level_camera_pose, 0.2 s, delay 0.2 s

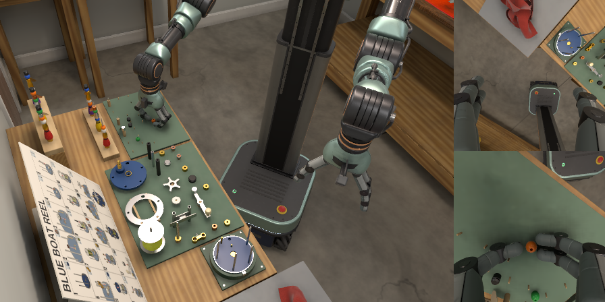R -180 1007 1003, 0 100 -1, 90 0 -44, 17, tips 0 -17 129, 12 16 131, -12 17 130. L 278 696 518, 0 100 0, -92 0 39, 126, tips 0 75 145, 12 -74 147, -12 -74 147. Base. Camera 1007, 6 75 66, 100 -7 0
R455752501500600499590500456017t500500500i500500500m500500500 L570674380500600500408500539126t500500500i500500500m500500500 B500500500

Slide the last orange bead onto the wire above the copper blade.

R455752501500600500590500456005t500507500i500493500m500494500
